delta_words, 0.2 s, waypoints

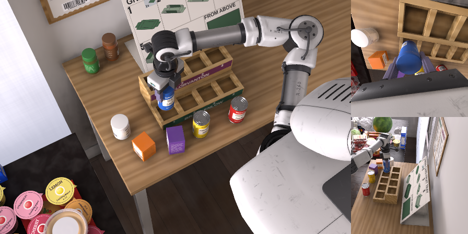R -26 1098 687, 0 100 0, 64 0 77, 52. Base. Camera 2067, 0 88 48, 100 0 0

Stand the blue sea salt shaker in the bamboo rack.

R down 22 cw 3 close 6 B501500500
